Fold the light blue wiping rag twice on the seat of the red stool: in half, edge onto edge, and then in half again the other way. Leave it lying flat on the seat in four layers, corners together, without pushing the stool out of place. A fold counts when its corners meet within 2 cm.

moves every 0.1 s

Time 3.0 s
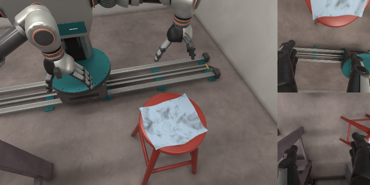C554 R437629354501600501598499522126t500425645i523574647m500574647r477574647e359605346 L538625391500600500402500478126t500576645i523426647m500426647r477426647e558604466

hold
R500497500 L500497500
R500490500e500491500 L500490500e500491500
R500483500e500483500 L500483500e500482501
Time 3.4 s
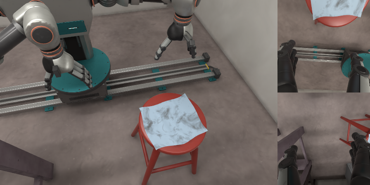C554 R437625354501600501598499522126t500425645i523574647m500574647r477574647e359604346 L538622391500600500402500478126t500576645i523426647m500426647r477426647e558602466

R500480501e500479500 L500480500e500478501
R500483500e499482500 L500483500e500480501
R500489500e500488500 L500488500e500487501
R500496500
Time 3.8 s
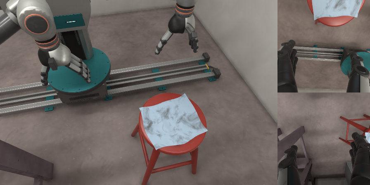C554 R437619354501600501598499522126t500425645i523574647m500574647r477574647e359596346 L538615391500600500402500478126t500576645i523426647m500426647r477426647e558594466

L500500500
hold
hold
hold
B500502500
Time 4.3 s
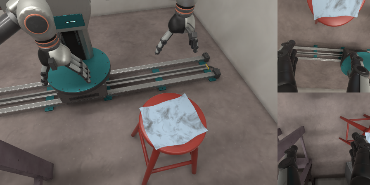C554 R437619354501600501598499522126t500425645i523574647m500574647r477574647e359596346 L538616391500600500402500478126t500576645i523426647m500426647r477426647e558594466

B500508500
B500517500
B500527500
B500537500
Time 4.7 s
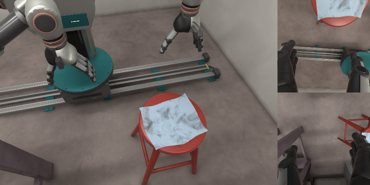C554 R444619356501600501598499522126t500425645i523574647m500574647r477574647e366596348 L544616392500600500402500478126t500576645i523426647m500426647r477426647e564594468

B500545500
B500551500
B500557500
B500562500
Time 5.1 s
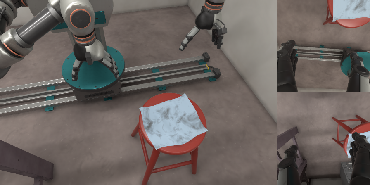C554 R465619361501600501598499522126t500425645i523574647m500574647r477574647e387596352 L566616397500600500402500478126t500576645i523426647m500426647r477426647e586594473

B500565500
B500567500
B500568500
B500567500
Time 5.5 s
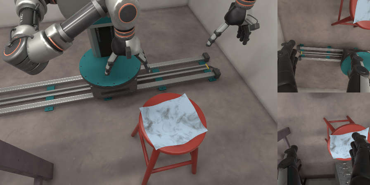C554 R495619367501600501598499522126t500425645i523574647m500574647r477574647e416596359 L595616404500600500402500478126t500576645i523426647m500426647r477426647e615594479

B500564500
B500560500
B500555500
B500549500
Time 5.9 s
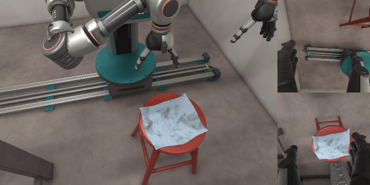C554 R521619373500600501598500522126t500425645i523574647m500574647r477574647e443596365 L622616410500600500402500478126t500576645i523426647m500426647r477426647e641594485

B500542500
B500534500
B500525500
B500515500
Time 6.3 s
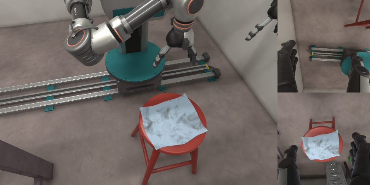C554 R536619377500600501598500522126t500425645i523574647m500574647r477574647e458596368 L637616413500600500402500478126t500576645i523426647m500426647r477426647e656594489

hold
hold
hold
hold
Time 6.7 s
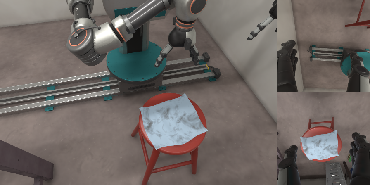C554 R537619377501600501598499522126t500425645i523574647m500574647r477574647e459596369 L638616413500600500402500478126t500576645i523426647m500426647r477426647e658594489

hold
hold
hold
Li500498499r500498499
Li500491496r500491496
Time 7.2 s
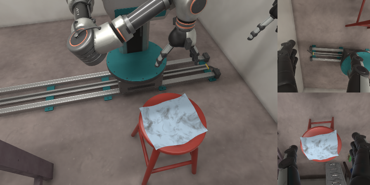C554 R537619377501600501598499522126t500425645i523574647m500574647r477574647e459596369 L638616414500600500402500478126t500576645i523425646m500426647r477425646e658594489

Li500483491r500483491
Li500481489r500481489
Li500481487r500481487
Li500486490r500486490
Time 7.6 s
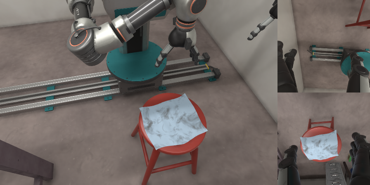C554 R537619377501600501598499522126t500425645i523574647m500574647r477574647e459596369 L638616414500600500402500478126t500576645i523403633m500426647r477403633e658594489

Li500492494r500492494
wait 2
Ri500502499r500502499
Ri500510496r500510496
Ri500517491r500517491
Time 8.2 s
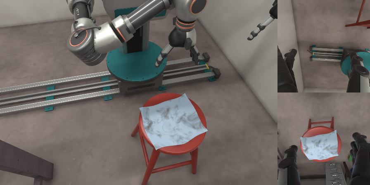C554 R537619377501600501598499522126t500425645i523577646m500574647r477577646e459596369 L638616413500600500402500478126t500576645i523397629m500426647r477397629e658594489

Ri500515492r500515492
Ri500516490r500516490
Ri500515489r500515489
Ri500510492r500510492
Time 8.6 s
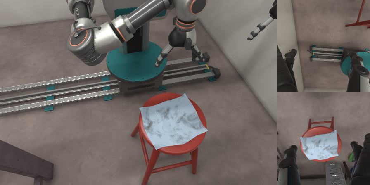C554 R537619377501600501598499522126t500424645i523598633m500574647r477598633e459596369 L638616414500600500402500478126t500576645i523397629m500426647r477397629e658594489

hold
hold
R498504499499504499500t500506500m500495500e492496498 L494505498499504499500t500495500m500506500
R496509499498508497500t500511500m500489500e484491496 L486510495498508497500t500489500m500511500e500499498
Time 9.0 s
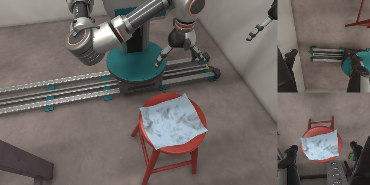C554 R537620377502600499598498518125t500428645i523601631m500570647r477601631e458595368 L636617413501600499402501482125t500572645i523397629m500430647r477397629e658594489

R494514498498512495500t500511500m500489500e478490495 L478515492498512495500t500489500m500511500e500503493
R493518497497515494500t500510499m500490499e472488495 L473519490497516495500t500490499m500511499
R492520496497517494500t500508499m500489499e474491496 L470521488497517495500t500492500m500511500e499510486
R491519496497517494500t500506500m500489500e477502498 L470521486496517494500t500493500m500511500e498511482
